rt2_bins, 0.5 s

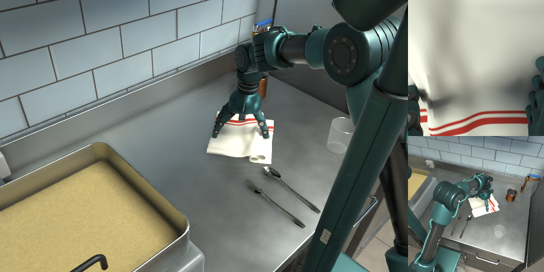R 199 598 19, -1 2 -100, -60 80 2, 126, tips 0 -78 143, 35 74 147, 12 74 147, -12 74 147, -35 74 147. Camera -486 67 697, 54 55 -64, 73 -68 4

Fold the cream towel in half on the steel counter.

0 124 136 128 127 127 128 0 128 130 129 128 128 128 128 128 128 128 128 128 128 128 128
